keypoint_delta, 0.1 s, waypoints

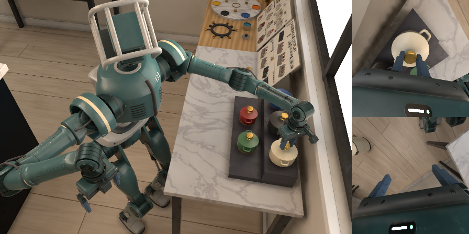R -223 891 459, 0 100 0, 63 0 78, 110. L 465 1030 754, 0 100 0, -94 0 -34, 31. Base. Camera 1216, 1 75 66, 100 -1 0

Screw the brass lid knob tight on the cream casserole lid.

R500500500 L500502500528500513472500487 B500500500
